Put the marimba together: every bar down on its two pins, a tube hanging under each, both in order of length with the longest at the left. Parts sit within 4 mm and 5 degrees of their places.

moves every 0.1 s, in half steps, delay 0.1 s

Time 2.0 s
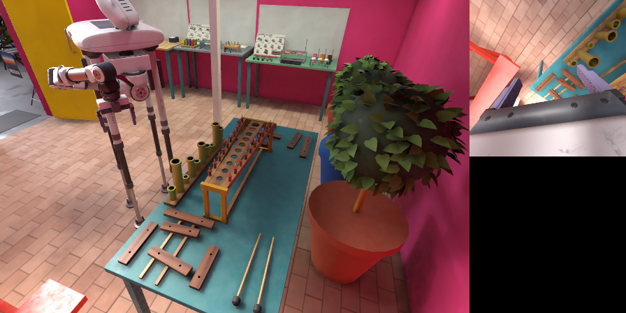C536 R380634484499600500582501557110e306597530

hold
B501499504
B502495513
B505489526
B507483539
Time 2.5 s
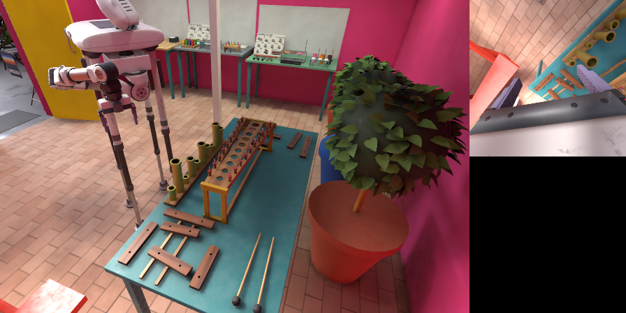C536 R383634485499600500581501558110e307597529

B510479551
B512476561
B513473569
B514471574
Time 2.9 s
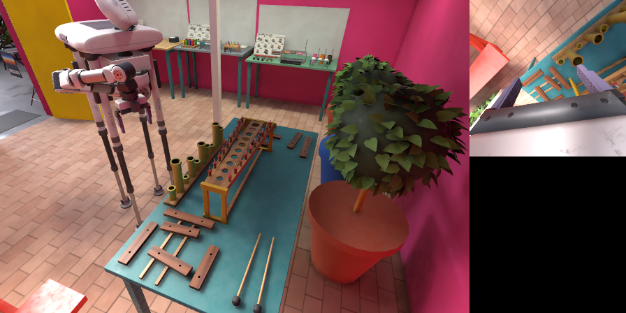C536 R401634485499600500571501570110e318597518

B515470576
B515470576
B515471574
B514473569
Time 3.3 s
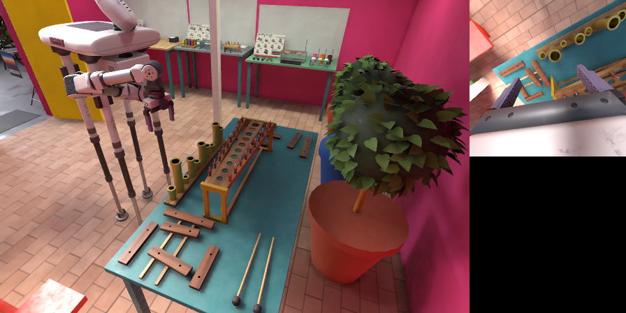C536 R426634491499600500554501584110e337597506

B512476561
B509479551
B507484539
B505489527
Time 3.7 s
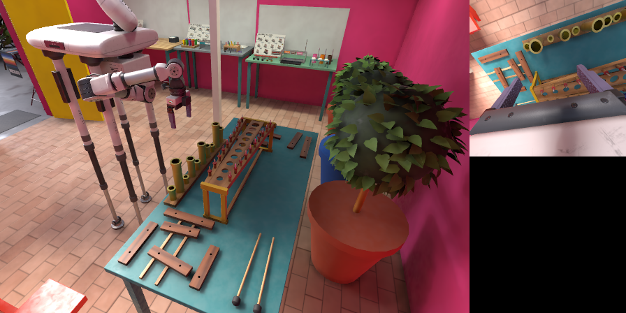C536 R444634499499600500539501592110e356597499

B503495514
hold
hold
hold
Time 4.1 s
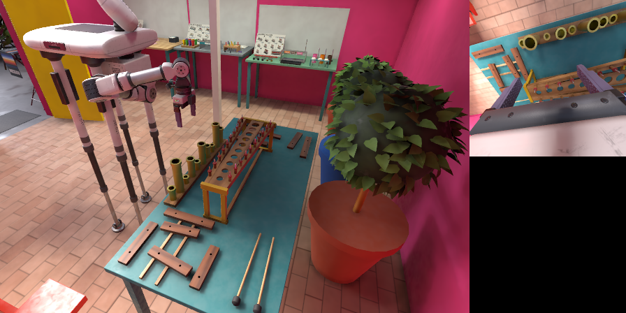C536 R448634502499600499536501593110e361597497

hold
R498494499500504500500
R495490497500512500500
R488508495500530500500
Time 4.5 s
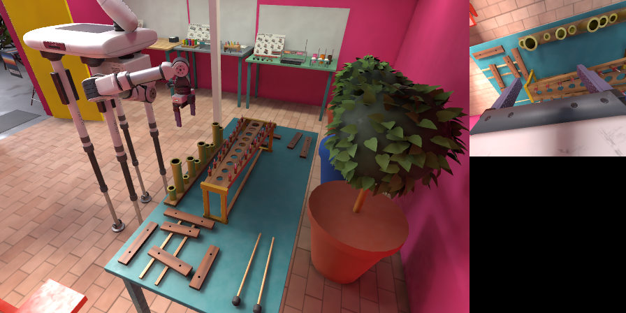C536 R447633502500600499538501593110e361597497

R483532492500548500461
R480546489500564500500
R480546489500574500500
R481544491500576500500
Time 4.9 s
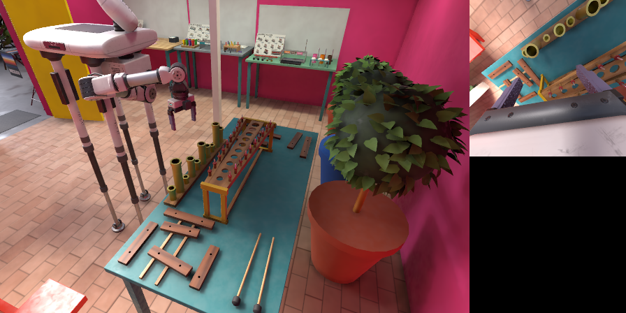C536 R444640500499600500569501572100e357596499

R481544491500578500500e478514502
R483542490500578500500e479518499
R483542490502578499500
R483540492500578500500e479518499
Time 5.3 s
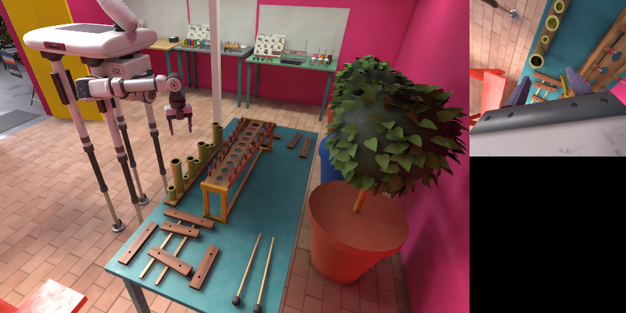C536 R440649498499600500597501525071e352598500

R483540492500578500500e482524496
R483542492500578500500e482516501
R483544490500578500500e481500507
R483546490500576500500
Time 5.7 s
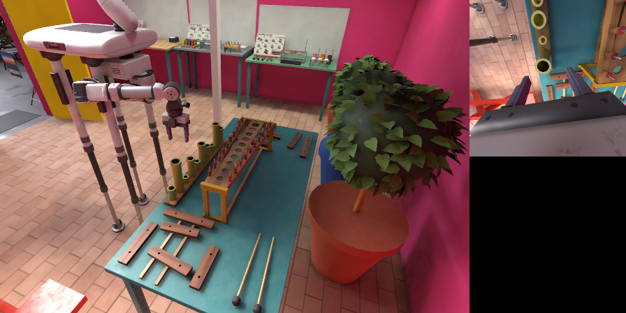C536 R437658496499600500595501469071e348601500

R480550489500576500500
R478560489500572500500
R478568489499562498500
R486560493499540498500
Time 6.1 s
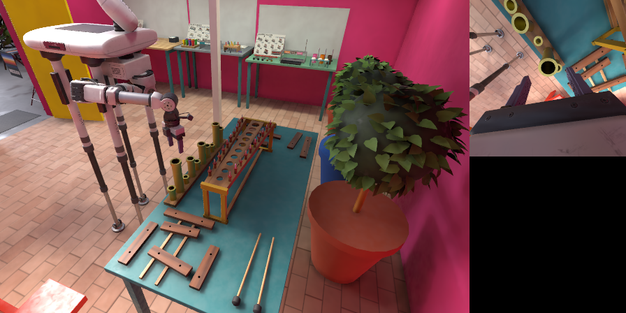C536 R432669494499600500567501425071e345601501

R495546497500518500500
R500524500
R500510500
hold
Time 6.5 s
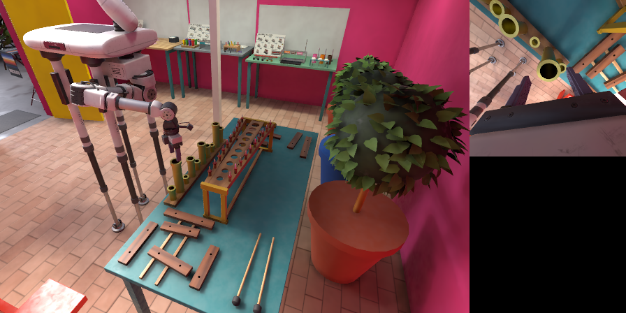C536 R431677493500600500556500417071e343604501

hold
R497512497
R495526495
R495536495
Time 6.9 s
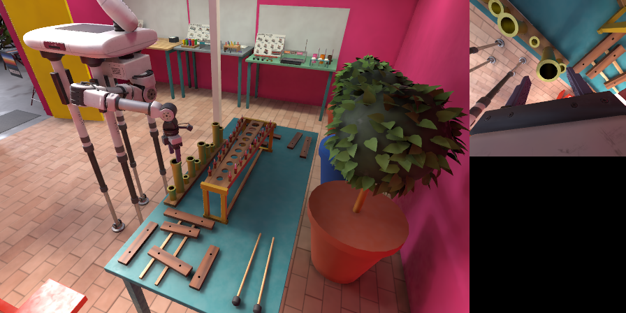C536 R431679493500600500556500417071e343604501

R497538497
R499534498499500498500
R500528500
R500516500
